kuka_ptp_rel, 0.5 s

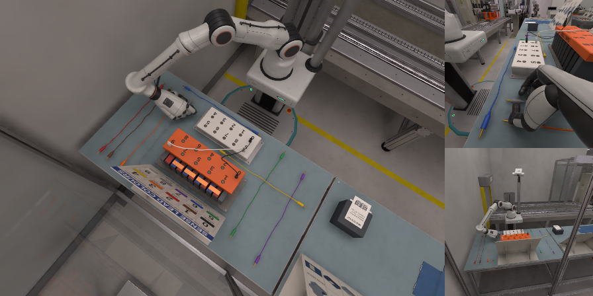R joints 39 58 67 -120 -122 111, 457 -274 2, -54 9 -84, 20 98 -3, 13, tips 27 43 155, 25 91 157, 9 62 105, -14 57 94, -31 56 85. Torso joints 525. Base. Camera 942 165 1113, -32 -14 -94, -54 84 5

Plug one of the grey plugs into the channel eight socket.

PTP_REL {A1 -0.06, A2 -0.24, A3 -0.03, A4 0.28, A5 -0.37, A6 0.36}
SET_thumb({thumb_x -3.6, thumb_y 0.2, thumb_z -0.4})
